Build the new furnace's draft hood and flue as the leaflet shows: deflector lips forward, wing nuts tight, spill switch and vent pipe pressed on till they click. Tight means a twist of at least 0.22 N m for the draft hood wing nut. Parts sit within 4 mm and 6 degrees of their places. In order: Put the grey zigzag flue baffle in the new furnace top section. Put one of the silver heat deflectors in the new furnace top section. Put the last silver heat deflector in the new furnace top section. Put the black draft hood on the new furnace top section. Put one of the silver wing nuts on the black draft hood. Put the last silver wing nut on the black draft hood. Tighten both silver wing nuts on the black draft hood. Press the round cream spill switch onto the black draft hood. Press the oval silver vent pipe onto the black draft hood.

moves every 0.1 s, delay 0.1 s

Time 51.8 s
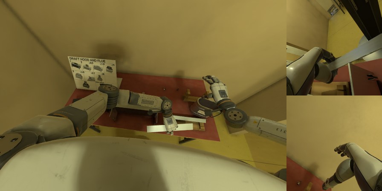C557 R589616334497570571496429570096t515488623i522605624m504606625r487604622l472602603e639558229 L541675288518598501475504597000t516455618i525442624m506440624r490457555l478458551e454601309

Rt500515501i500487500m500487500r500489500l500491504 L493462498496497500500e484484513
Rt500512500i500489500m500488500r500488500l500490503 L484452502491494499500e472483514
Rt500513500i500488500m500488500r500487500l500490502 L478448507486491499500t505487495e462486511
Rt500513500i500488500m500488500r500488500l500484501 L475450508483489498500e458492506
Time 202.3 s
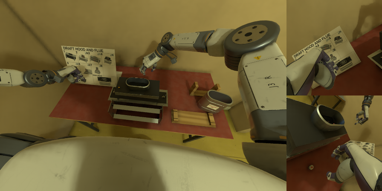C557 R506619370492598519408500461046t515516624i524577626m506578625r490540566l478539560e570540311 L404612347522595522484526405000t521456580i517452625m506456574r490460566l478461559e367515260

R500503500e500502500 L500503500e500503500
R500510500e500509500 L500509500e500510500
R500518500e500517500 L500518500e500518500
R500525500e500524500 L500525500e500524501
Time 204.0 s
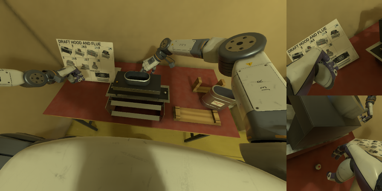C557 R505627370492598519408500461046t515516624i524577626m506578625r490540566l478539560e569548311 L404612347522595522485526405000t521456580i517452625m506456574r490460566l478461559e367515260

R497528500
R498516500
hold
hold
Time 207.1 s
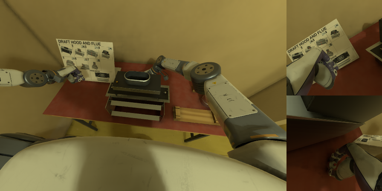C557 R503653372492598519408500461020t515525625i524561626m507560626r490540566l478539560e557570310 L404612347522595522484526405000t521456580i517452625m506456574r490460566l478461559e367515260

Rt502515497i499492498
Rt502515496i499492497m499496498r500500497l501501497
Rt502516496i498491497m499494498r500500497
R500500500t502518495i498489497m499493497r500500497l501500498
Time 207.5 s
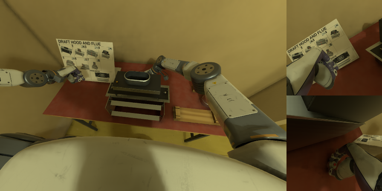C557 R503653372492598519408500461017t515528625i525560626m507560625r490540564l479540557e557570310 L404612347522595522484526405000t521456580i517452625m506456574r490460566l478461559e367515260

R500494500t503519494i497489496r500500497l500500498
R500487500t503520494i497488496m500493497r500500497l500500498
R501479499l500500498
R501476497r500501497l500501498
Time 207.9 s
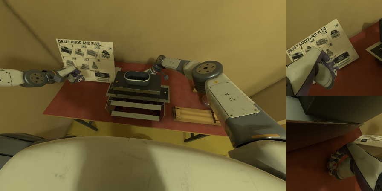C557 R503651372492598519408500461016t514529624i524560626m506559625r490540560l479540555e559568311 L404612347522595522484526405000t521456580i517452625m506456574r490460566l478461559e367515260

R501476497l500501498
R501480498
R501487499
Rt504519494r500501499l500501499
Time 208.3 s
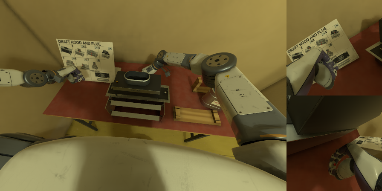C557 R503642371492598519408500461016t514529624i524560626m506559625r490541557l478541552e564561311 L404612347522595522484526405000t521456580i517452625m506456574r490460566l478461559e367515260

hold
hold
R499499500r499501499 L500499500
R499494499e499492500 L500494500e500494501
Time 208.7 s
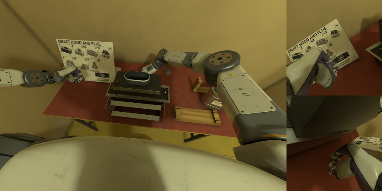C557 R503641371492598519408500461016t515529624i524560626m506559625r490542557l478542551e565560311 L404612347522595522484526405000t521456580i517452625m506456574r490460566l478461559e367515260

R500487500e499485500 L500487500e500486501
R500479500e500478500 L500479500e500479501
R500474500e501475500 L500475499e500476499
R500471500e502471500 L500471500e500473497
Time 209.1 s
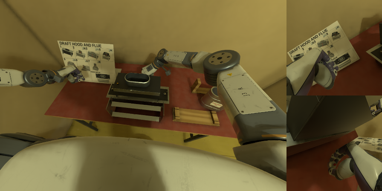C557 R503641371492598519408500461016t515529624i524560626m506559625r489542556l478542551e565559311 L404612347522595522484526405000t521456580i517452625m506456574r490460566l478461559e367515260

R500471500e502472500 L500471500e500474497
R500475500e501475500 L500474500e500475499
R500477500e500476500 L500477500e500476500
R500477500e500477500 L500478500e500477501
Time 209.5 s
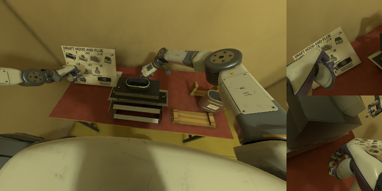C557 R503639371492598519408500461016t515529624i524560626m506559625r489542556l478542551e565558312 L404610347522595523485526405000t521456580i517452625m506456574r490460566l478461559e367514259

R500477500e500477500 L500478500e500477500
R500478500e500478500 L500477500e500478500
R500479500e500478500 L500478500e500478500
R500478500e500478500 L500478500e500478500
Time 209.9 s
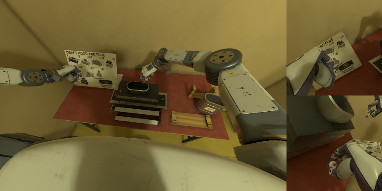C557 R503640371492598519408500461016t515529624i524560626m506559625r489542556l478542551e565558312 L404610347522595522485526405000t521456580i517452625m506456574r490460566l478461559e367514259

R500478500e500478500 L500479500e500478500
R500479500e500478500 L500479500e500479500
R500480500e500480500 L500480500e500480500
R500483500e499482500 L500483500e499482502
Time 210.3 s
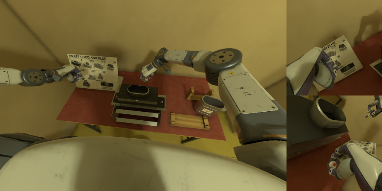C557 R503639371492598519408500461016t515529624i524560626m506559625r489542556l478542551e565558312 L404610347522595522485526405000t521456580i517452625m506456574r490460566l478461559e367514259

R500489500e499488500 L500489500e499486504
Le499493503
hold
hold
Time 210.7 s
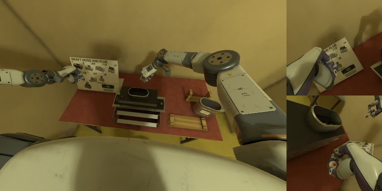C557 R503641371492598519408500461016t515529624i524560626m506559625r489542556l478542551e564560312 L404612347522595522484526405000t521456580i517452625m506456574r490460566l478461559e367515260

Ri498487495m500494498r500501500
hold
R499498500
R489493504501501500500
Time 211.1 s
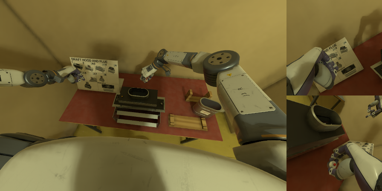C557 R503641371492598519408500461016t515529624i524560626m506559625r490543556l478542551e564560312 L404612347522595522484526405000t521456580i517452625m506456574r490460566l478461559e367515260

R476487506501502500500
R463479499500504500500
R457475487500505500500
R456474474500506500500e501472501
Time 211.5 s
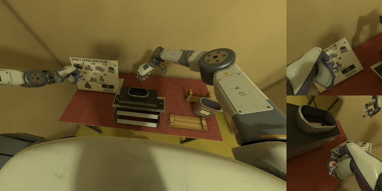C557 R495637372492598520407500463016t515529624i525560626m506559625r490543556l478542551e560557312 L404612347522595522484526405000t521456580i517452625m506456574r490460566l478461559e367515260

R458475466500507500500
R460477460500508500500
R462481456500508500500
R465487453500508500500e493469497
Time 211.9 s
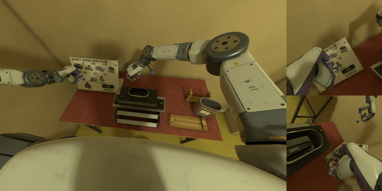C557 R477626358495598521404501473016t515529624i525560626m506559625r490543556l478542551e558541312 L404612347522595522484526405000t521456580i517452625m506456574r490460566l478461559e367515260

R467491452500507500500e491476497
R471497454500506501500e486480497
R477503458500505501500e482480496
R485510467499504500500e482488497
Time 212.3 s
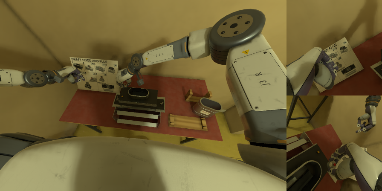C557 R466624342497598521402501481016t515529624i525560626m506559625r490543556l478542551e555534311 L404612347522595522484526405000t521456580i517452625m506456574r490460566l478461559e367515260

R490514475e485495498
R494511486e490501500
Re496501500
hold
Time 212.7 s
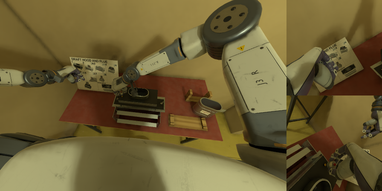C557 R462628332497598521401501485016t515529624i525559626m506559625r490543556l478542551e549530310 L404612347522595522485526405000t521456580i517452625m506456574r490460566l478461559e367515260

hold
hold
hold
hold
Rt505519494i497487495
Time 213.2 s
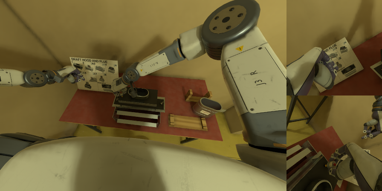C557 R461628332497598521401501485016t515529624i525559626m506559625r490543556l478542551e548530310 L404612347522595522484526405000t521456580i517452625m506456574r490460566l478461559e367515260

hold
hold
R499500499
hold
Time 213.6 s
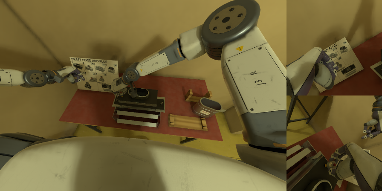C557 R461628332497598521401500485016t516529625i525560626m506559625r490543556l478542551e548530310 L404612347522595522484526405000t521456580i517452625m506456574r490460566l478461559e367515260

hold
hold
R501505501500501500500
R501510501500501501500e501508502
R501513501e503513503
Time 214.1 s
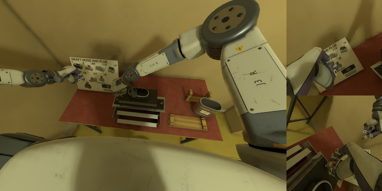C557 R461628331497598521401500485016t516529625i525560626m506559625r490543556l478542551e548530310 L404612347522595522484526405000t521456580i517452625m506456574r490460566l478461559e367515260

R501511501e503510502
R501508501e502509502
R500505501e503506501
R499504500e502506501
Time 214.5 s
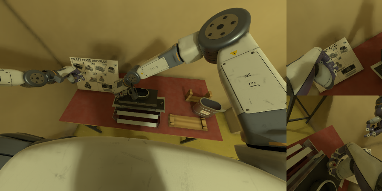C557 R462633332497598521401500486016t516529625i525560626m506559625r490543556l478542551e549535311 L404612347522595522484526405000t521456580i517452625m506456574r490460566l478461559e367515260

Re500505501
R499501499t502519494m500495498e500504501
R500501498e503501500
R501501498e503504501
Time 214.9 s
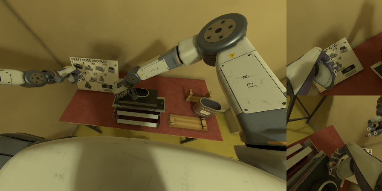C557 R461634332497598521401500486016t516529625i525560626m506559625r490543556l478542551e549537312 L404612347522595522484526405000t521456580i517452625m506456574r490460566l478461559e367515260

R502501499e505504501
R502501501e504505501
R501502502e506508501
Re504507501
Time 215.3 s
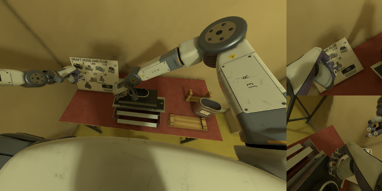C557 R462634331496598521401499485016t514529624i525559626m506560625r490543556l478542551e551538312 L404612347522595523484526405000t521456580i517452625m506456574r490460566l478461559e367515260

R500503501e502507501
Re501502500
Rt505519494m500494497e501502500
Re501500500
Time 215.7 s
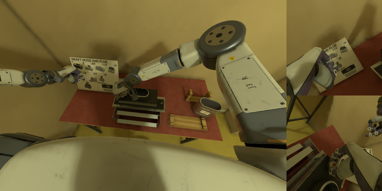C557 R461635332497598521401500485016t514529624i525559626m506560625r490543556l478542551e552541312 L404612347522595522484526405000t521456580i517452625m506456574r490460566l478461559e367515260

hold
hold
hold
R501503500t504525491i496483493m499491496e501502500
